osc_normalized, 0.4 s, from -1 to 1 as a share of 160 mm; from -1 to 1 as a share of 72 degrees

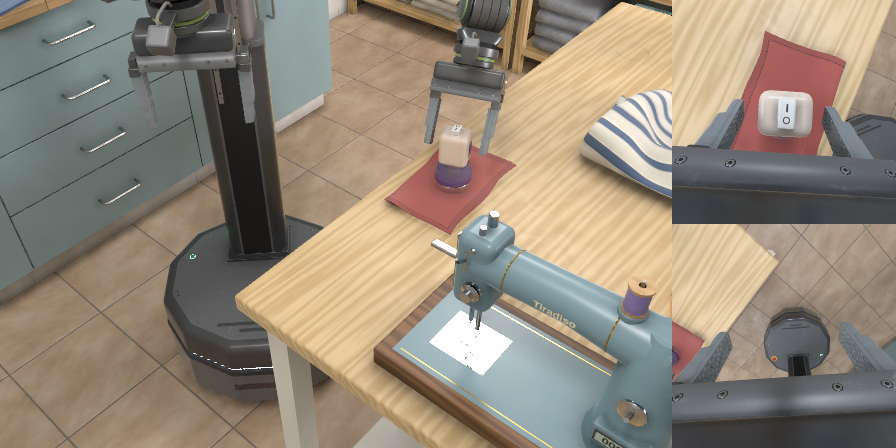R 598 51 278, 0 0 -100, 0 -100 0, 110. L 422 416 84, 46 -23 -86, -45 -90 0, 80. Camera 1345 202 752, -74 1 -67, 5 100 -4

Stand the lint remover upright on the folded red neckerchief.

[0.000, 0.000, 0.000, 0.000, 0.000, 0.000, -1.00, -0.153, 0.082, 0.416, 0.000, 0.000, 0.000, -0.45]
